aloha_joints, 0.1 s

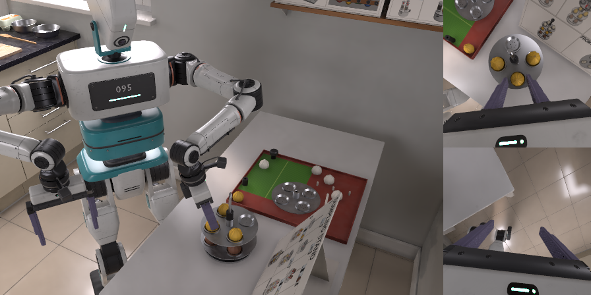R joints 113 55 -116 116 -81 78 -124, 409 -251 938, 0 0 -100, 1 -100 0, 128. L joints 94 20 -101 86 -95 94 147, 499 135 909, 4 27 -96, 99 -16 0, 51. Torso joints 365. Base. Camera 1292 -236 1758, -74 37 -56, 44 90 2
[1.635, 0.342, -1.761, 1.504, -1.651, 1.641, 2.562, 0.40, 1.967, 0.964, -2.027, 2.016, -1.419, 1.365, -2.165, 1.00, 0.365, 0.000, 0.000, 0.000]

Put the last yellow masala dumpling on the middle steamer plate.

[1.683, 0.365, -1.727, 1.557, -1.611, 1.686, 2.583, 0.47, 1.967, 0.965, -2.027, 2.017, -1.419, 1.365, -2.164, 1.00, 0.365, 0.000, 0.000, 0.000]
